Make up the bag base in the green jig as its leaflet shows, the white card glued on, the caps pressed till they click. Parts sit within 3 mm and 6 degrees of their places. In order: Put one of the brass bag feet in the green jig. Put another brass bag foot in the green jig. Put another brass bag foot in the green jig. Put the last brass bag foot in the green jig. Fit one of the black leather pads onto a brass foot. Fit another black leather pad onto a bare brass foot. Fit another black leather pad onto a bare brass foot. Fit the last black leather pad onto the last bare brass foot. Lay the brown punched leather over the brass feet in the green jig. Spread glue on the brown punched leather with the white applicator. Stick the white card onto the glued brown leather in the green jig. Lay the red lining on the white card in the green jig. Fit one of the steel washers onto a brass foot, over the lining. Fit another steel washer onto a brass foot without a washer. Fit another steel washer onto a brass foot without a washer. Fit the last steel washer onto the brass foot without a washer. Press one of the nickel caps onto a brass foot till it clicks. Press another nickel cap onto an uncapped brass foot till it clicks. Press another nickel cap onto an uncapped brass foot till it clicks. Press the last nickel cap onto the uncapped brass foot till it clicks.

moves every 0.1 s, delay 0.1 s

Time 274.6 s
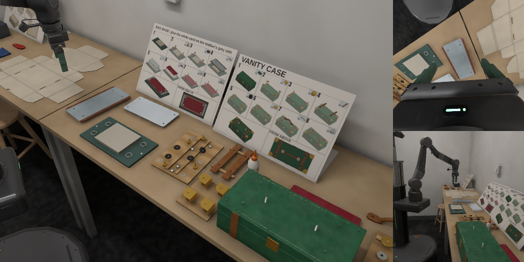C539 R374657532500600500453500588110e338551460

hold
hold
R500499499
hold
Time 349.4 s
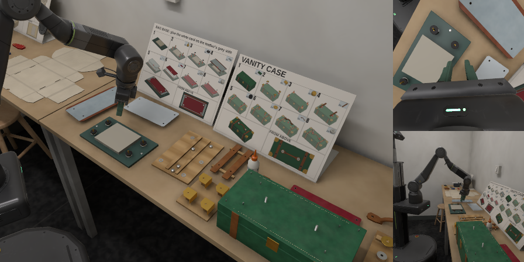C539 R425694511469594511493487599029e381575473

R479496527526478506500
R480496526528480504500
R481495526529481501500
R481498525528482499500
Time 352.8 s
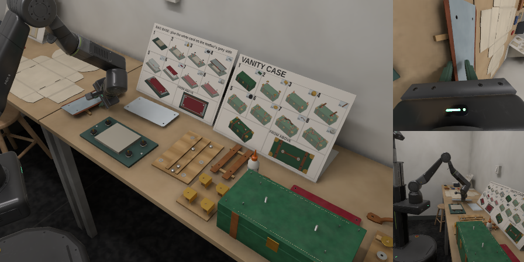C539 R396706544448570550450428549029e384585485

R495479503
R494476505
R492476507499501499500
R491477508498501497500
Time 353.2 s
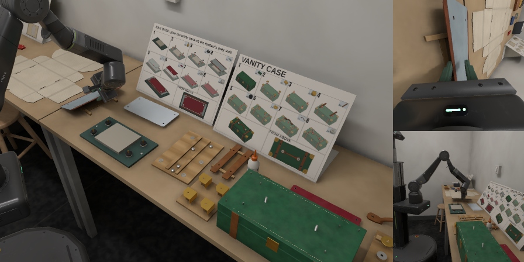C539 R395698546448570550450428549029e380581483

R489479509495500494500
R488481510492500492500
R488484511490500490500
R488487510488500488500
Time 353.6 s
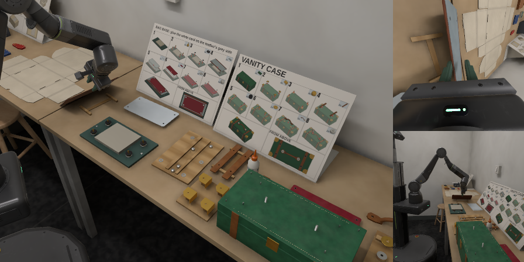C539 R390689550455577545445436554029e370574481

R489490510488500488500
R489491510489500488500
R489493510489500488500
R488493510488500487500
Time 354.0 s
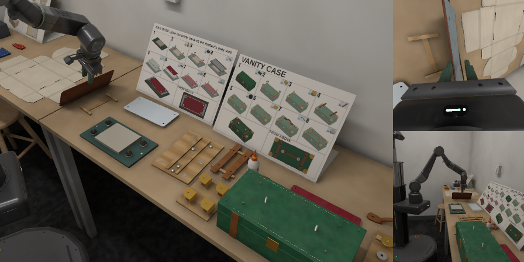C539 R386685555469590530436457564029e358570483

R488494510488500487500
R488494510489500488500
R489495510489500489500
R489495509490500490500
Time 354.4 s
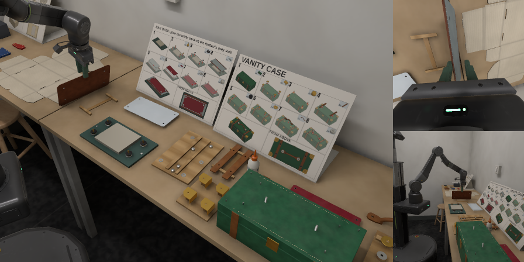C539 R381682560487598513430481569029e349570487

R491495507492500492500
R494496505495500494500
R497498502497500496500
hold
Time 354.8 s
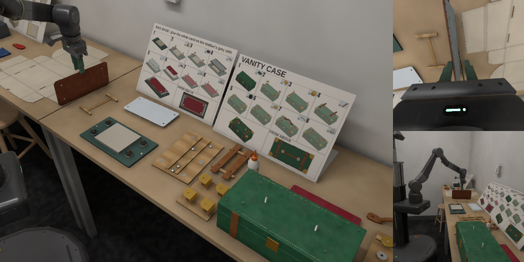C539 R377681563499600501429499571029e344572492

hold
hold
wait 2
R500499498
hold
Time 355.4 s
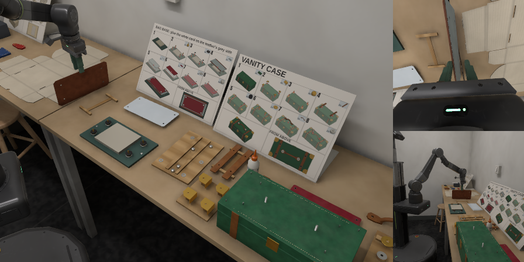C539 R377680564500600500429500571029e344573492

hold
hold
R499499499500500500470
hold
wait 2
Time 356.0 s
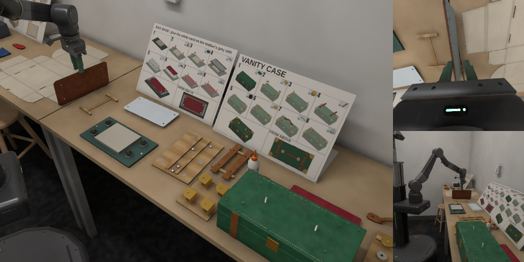C539 R377680563500600500429501571024e344573492

hold
hold
R500493498
R499483498500499500500
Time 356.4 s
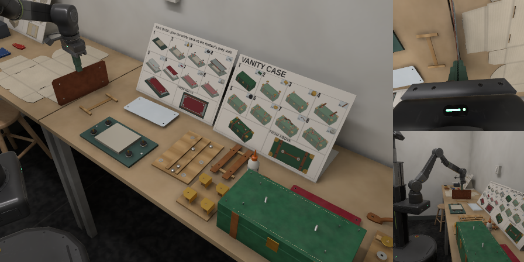C539 R377680563500600500429501571001e344573492

R495472497498492499500
R488465495494482496500
R482467494491473493500
R479475493489469492500
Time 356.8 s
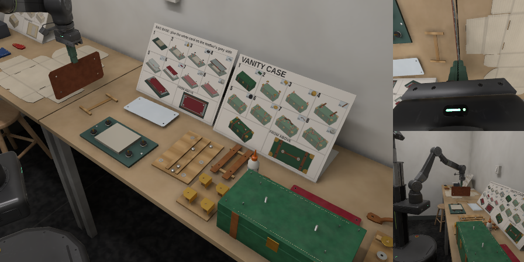C539 R373668562505600494418507556001e341570488

R479482492487467492500
R479483493486467492500
R478483493486468492500
R478483493485468492500
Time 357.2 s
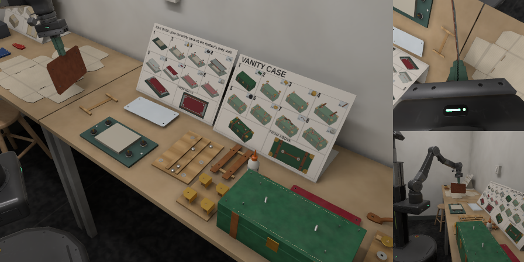C539 R364660560523596482403524508001e333568487

R479483493484468492500
R479483494483469492500
R478484494483470492500
R477485494482470491500
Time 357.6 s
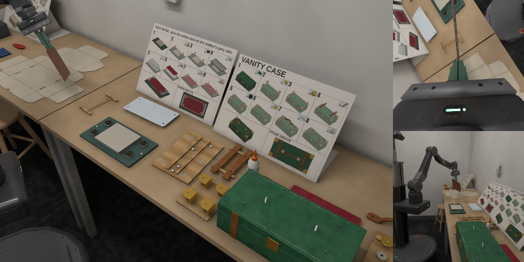C539 R355653557544586475415531456001e324568487

R477487494481471491500
R477490495480471490500
R477492496479472489500
R477494496479473488500
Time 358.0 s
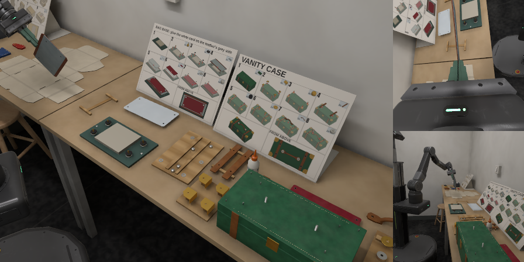C539 R345648556566571477448522417001e315568486

R476497496479474488500
R476501496478475487500
R476504496478475486500
R475507497478476485500
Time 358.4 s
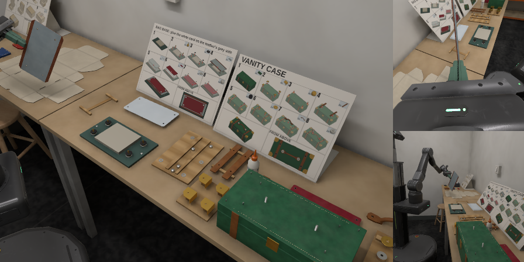C539 R334647554586550487487497401001e306571486

R475510497478476485500
R475513498477477484500
R475516499477477484500
R474520500477478483500
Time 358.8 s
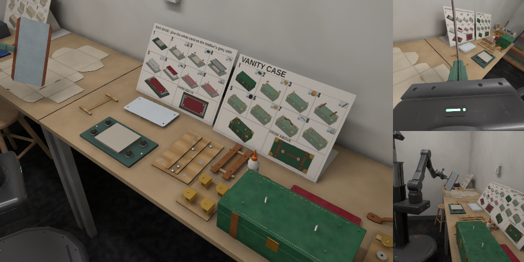C539 R323652554596527507517463409001e295575487

R474523499478478483500
R474524499478478483500
R474525499477478482500
R473526500477479482500
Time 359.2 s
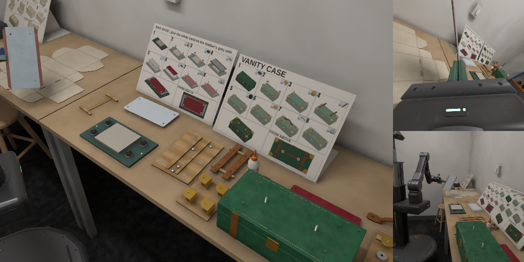C539 R311662554594509533529429436001e284582490

R473526500478479481500
R473526500478479481500
R474526499478479481500
R474525499480480481500
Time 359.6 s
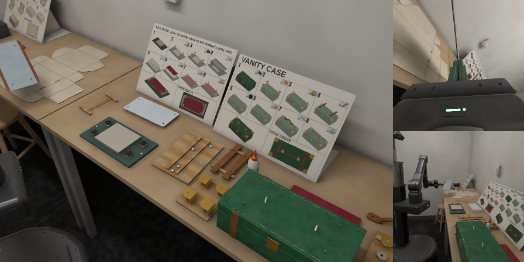C539 R298674554580499560520406473001e274590492

R478521499483483483500
R483517500487487487500
R490510500492492492500
hold
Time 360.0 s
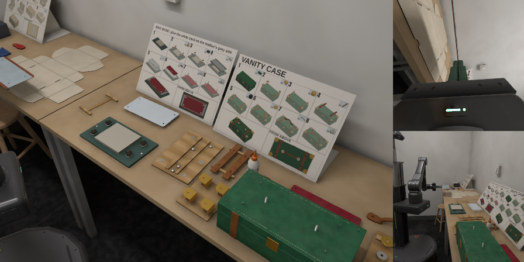C539 R289683554564499577501400498001e269596493

hold
hold
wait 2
R502499501
R503499501
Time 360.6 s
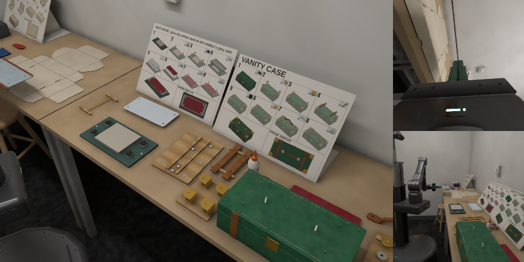C539 R288683554563499578499400499001e269596493

hold
hold
hold
B501499500
B503495500
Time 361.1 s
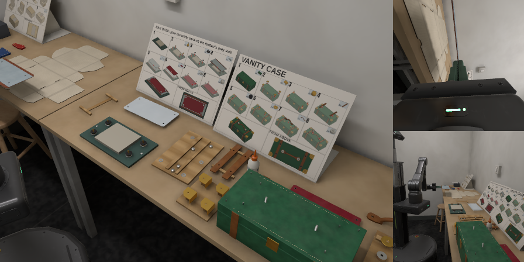C539 R289683554563499578499400499001e269596493

B506489500
B510482500
B514475500
B517469500
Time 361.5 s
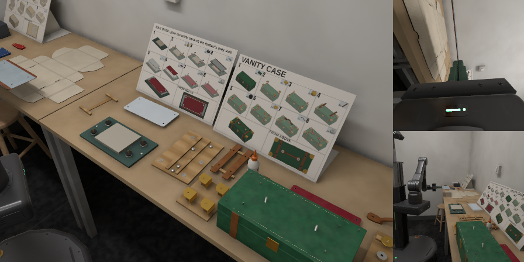C539 R294683551563499578499400499001e274596490

B520464500
B523460500
B526455501
B529450501
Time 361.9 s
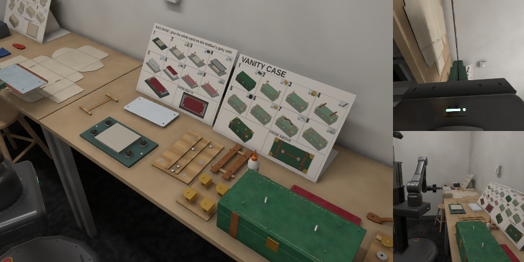C539 R310683541563499578499400499001e288596481

B531446500
B532443500
B534441500
B535439500
